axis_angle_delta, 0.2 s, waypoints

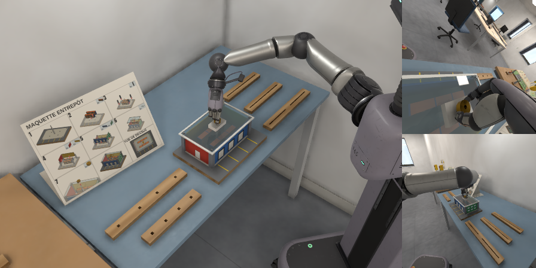R 451 -372 869, -1 -2 -100, 34 94 -2, 11, tips 12 23 104, 12 56 106, 5 38 53, -9 36 47. Base. Camera 697 658 1809, -13 -71 -69, -98 18 -1

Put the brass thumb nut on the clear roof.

position: 0.1 0.0 -0.1; rotation: 0.01 -0.02 -1.00 35.0; gripper: 0.0; thumb: 0.2 0.8 -0.2; index: 0.1 -1.0 -0.3; middle: 0.0 0.0 0.0; ring: 0.0 0.0 0.0
base: 0.0 0.0 0.0
